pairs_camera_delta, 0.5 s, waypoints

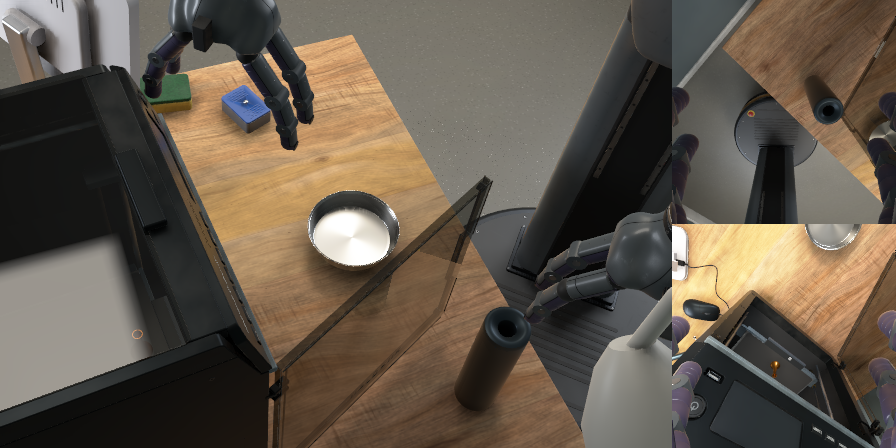R -124 -145 974, -7 57 82, 92 36 -17, 151, tips 22 -87 176, 22 87 176, -22 87 176, -22 -87 176. L 296 107 867, -7 57 82, -92 -36 17, 151, tips 22 88 176, 22 -88 176, -22 -88 176, -22 88 176. Camera 1907, 7 -57 -82

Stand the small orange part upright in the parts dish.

R: position x=+9 y=+2 z=+7 rotation rx=-1.6 ry=+0.2 rz=+0.3 | L: position x=+0 y=+0 z=+0
